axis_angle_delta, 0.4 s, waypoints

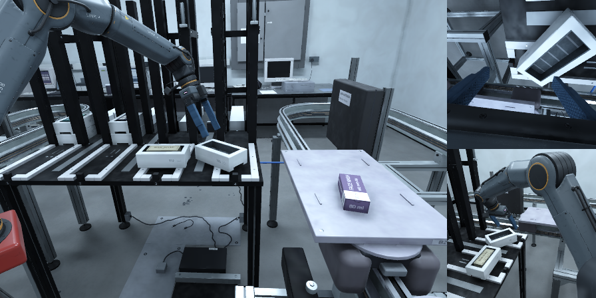R 720 62 170, 16 -43 -89, 83 55 -12, 128. Camera 186 -625 445, 60 70 -38, 75 -66 -3

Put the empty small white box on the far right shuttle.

position: 5.7 0.5 -6.2; rotation: -0.31 -0.36 -0.88 26.9
